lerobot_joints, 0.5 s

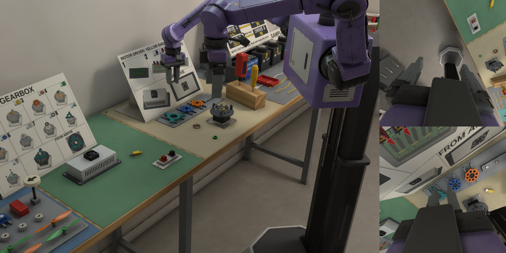R joints 123 44 30 86 -41 -70 109, 551 -354 143, 0 0 -100, -93 -37 0, 24. L joints 163 25 19 100 -5 -87 48, 481 248 374, 0 0 -100, 0 -100 0, 94. Torso joints 844. Base. Camera 704 1434 895, -11 -87 -48, -99 12 2
{"right_j1.pos": 123.4, "right_j2.pos": 44.3, "right_j3.pos": 30.2, "right_j4.pos": 86.5, "right_j5.pos": -41.1, "right_j6.pos": -70.1, "right_j7.pos": 109.1, "right_grip.pos": 25, "left_j1.pos": 163.1, "left_j2.pos": 25.4, "left_j3.pos": 19.2, "left_j4.pos": 100.3, "left_j5.pos": -5.0, "left_j6.pos": -86.9, "left_j7.pos": 48.1, "left_grip.pos": 100, "t1.pos": 843.5, "forward.pos": 0.0, "left.pos": 0.0, "turn_left.pos": 0.0}

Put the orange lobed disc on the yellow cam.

{"right_j1.pos": 123.1, "right_j2.pos": 43.8, "right_j3.pos": 30.3, "right_j4.pos": 86.1, "right_j5.pos": -40.8, "right_j6.pos": -70.1, "right_j7.pos": 109.3, "right_grip.pos": 25, "left_j1.pos": 163.1, "left_j2.pos": 25.6, "left_j3.pos": 19.0, "left_j4.pos": 100.3, "left_j5.pos": -5.1, "left_j6.pos": -86.8, "left_j7.pos": 47.9, "left_grip.pos": 100, "t1.pos": 843.5, "forward.pos": -13.5, "left.pos": 0.5, "turn_left.pos": -4.4}
